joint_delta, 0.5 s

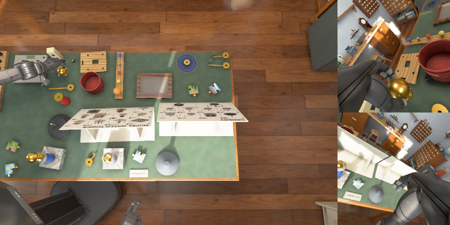R joints 107 93 -82 129 95 -75 17, 400 -324 1197, 0 0 -100, 93 36 0, 72, tips 13 -4 105, 20 81 106, 6 82 105, -8 34 55, -18 33 50. L joints 95 68 -119 84 68 -34 42, 577 451 959, 0 1 -100, -99 -16 0, 41, tips 13 -13 105, 20 -67 105, 5 -67 105, -8 -35 47, -18 -35 43. Torso joints 797. Base. Camera 651 -281 2115, 14 14 -98, 70 -71 0

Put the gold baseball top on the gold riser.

R500500500500500499500499t500500500i500500500m500499500r500500500l500500500 L605530528655638421267485t502478495i499511498m500511497r500500500l500500500
